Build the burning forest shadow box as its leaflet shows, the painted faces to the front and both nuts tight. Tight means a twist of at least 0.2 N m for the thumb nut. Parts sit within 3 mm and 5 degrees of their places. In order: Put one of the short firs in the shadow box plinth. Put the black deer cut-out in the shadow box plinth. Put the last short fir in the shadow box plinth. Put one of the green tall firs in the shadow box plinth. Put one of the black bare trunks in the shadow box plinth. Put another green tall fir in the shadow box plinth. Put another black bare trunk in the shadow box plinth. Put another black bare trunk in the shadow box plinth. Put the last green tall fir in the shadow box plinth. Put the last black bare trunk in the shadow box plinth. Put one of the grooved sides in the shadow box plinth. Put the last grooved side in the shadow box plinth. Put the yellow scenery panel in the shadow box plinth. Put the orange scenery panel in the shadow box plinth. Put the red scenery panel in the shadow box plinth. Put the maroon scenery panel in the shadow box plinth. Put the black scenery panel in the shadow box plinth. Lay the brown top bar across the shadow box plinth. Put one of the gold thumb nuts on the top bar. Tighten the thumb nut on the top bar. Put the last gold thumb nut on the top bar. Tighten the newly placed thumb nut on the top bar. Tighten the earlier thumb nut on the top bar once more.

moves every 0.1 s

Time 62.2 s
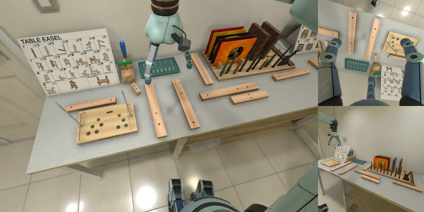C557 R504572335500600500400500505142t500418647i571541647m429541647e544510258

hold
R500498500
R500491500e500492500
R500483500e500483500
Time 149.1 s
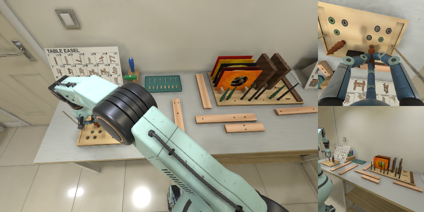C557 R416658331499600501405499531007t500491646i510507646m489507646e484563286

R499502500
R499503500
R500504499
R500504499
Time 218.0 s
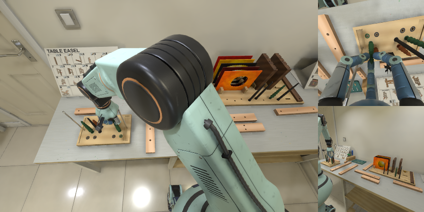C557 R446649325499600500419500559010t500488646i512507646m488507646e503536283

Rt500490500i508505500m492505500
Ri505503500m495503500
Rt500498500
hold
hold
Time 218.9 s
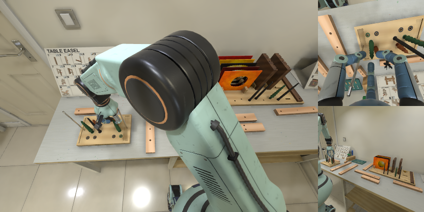C557 R446644326499600500419499559028t500478646i519511646m481511646e504534281

R500470488
R501474476
R504483464
R508491459
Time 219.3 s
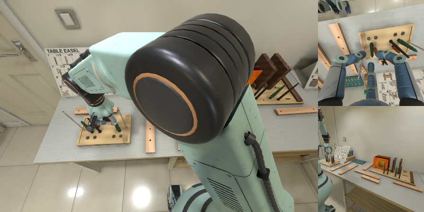C557 R447633316499600500419499559028t500478646i519511646m481511646e509526274

R520495468
R533496481500501500500
R544496492
R551496498499501499500
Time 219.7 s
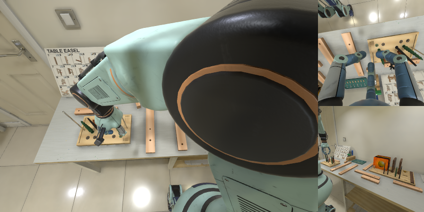C557 R459631306498600501420498559028t500478646i519511646m481511646e519517267

R555497500
R555498501500501499500
R556499502500502499500
R556499505
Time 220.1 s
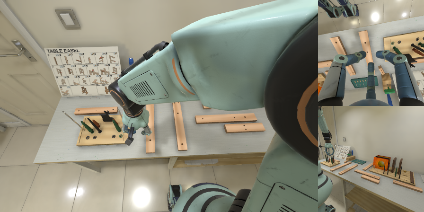C557 R483630306499600500421499561028t500478646i519511646m481511646e533511262

R556498508
R554498511500501499500
R552500513
R550501516500501498500
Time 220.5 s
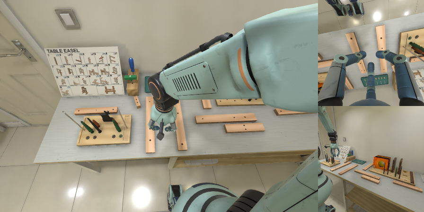C557 R507630310498600500421499562028t500478646i519511646m481511646e544508257

R550500519t500503499i496498498m504497498
R551500522500501499500t500499500i501501500m499500500
R551501522500501499500t500502499i497498499m503498499
R553501522t500505499i494497498m506497498
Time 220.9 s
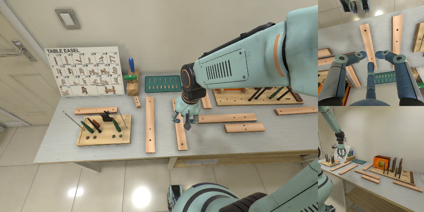C557 R529630318499600500422499563025t500479646i518510645m482510646e549508258

R553500521501501499500t500508497i490494496m510494496
R553500521t500497501i503502501m498502501
R553500521500501498500t500495502i505503503
R553501521500502498500m493504503
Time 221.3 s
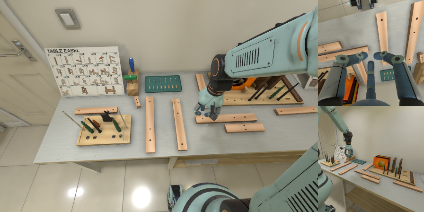C557 R549630326499600500423499564017t500482645i514508644m487507644e553509262

R552502520
R553503519
R554504519500501499500
R555503519t500501500i499499500m501500500
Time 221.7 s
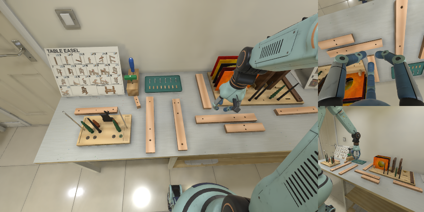C557 R572631333499600500424500565025t500479646i518510646m482510646e560512270

R555502520i500500501m500500501
R553500520500501499500i500500501
R550498521i500501500
R551498523501501499500i500500499
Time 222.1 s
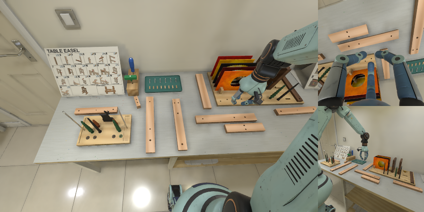C557 R597631343499600499425500566025t500480646i518510647m482510647e569518278

R551500524501501499500
R552503524
R552503522500501499500
R551502520
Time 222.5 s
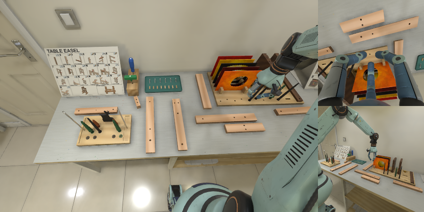C557 R617631351499600500426500567025t500480646i518510646m482510647e580527287

R551501521501501499500
R550502524
R542504529500501499500
R533507532
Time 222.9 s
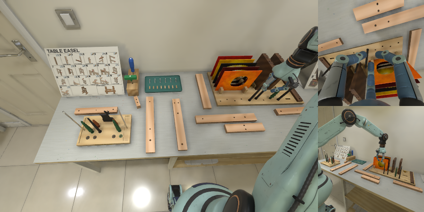C557 R639632361499600500427500568025t500480646i518510646m482510647e593542296

R521509532
R513508530
R507505523
R503503515501500500500
